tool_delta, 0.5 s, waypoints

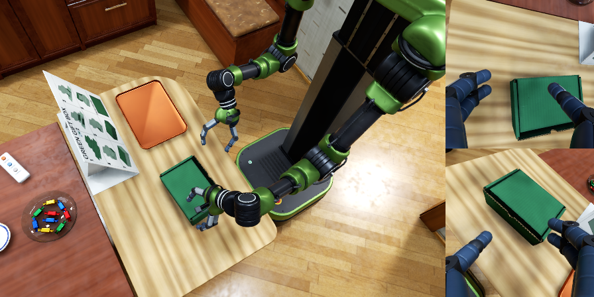R 52 1137 610, -32 66 -67, -94 -30 15, 76, tips 0 -47 145, 12 46 146, -12 46 147. L -11 1115 344, -50 86 -7, -46 -19 87, 78, tips 0 48 145, 12 -47 146, -12 -47 147. Base. Camera 1319, 6 88 46, 100 -7 0

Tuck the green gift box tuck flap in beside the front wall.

R462554445493487536504t500498500i500502500m500502500 L412438418508516497502t500501500i500499500m500500500 B500500500
